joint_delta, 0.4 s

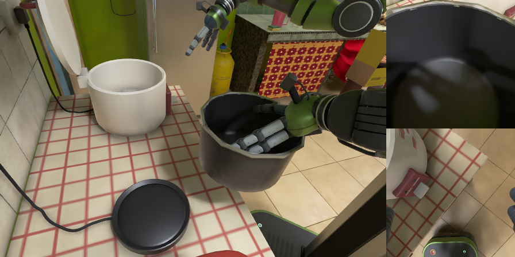R joints 9 10 89 50 -85 77, 608 -198 228, 38 11 -92, -2 -99 -13, 126, tips 0 -75 146, 12 74 147, -12 74 147. L joints -5 -46 122 63 -41 38, 330 143 218, 78 0 -63, 0 -100 0, 126, tips 0 86 139, 12 -86 142, -12 -86 141. Torso joints 826. Camera 296 524 507, 30 -71 -64, -89 -44 8

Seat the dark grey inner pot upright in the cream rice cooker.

R500501499500500500500 L448551605334458738500t500537458i500475474m500470468
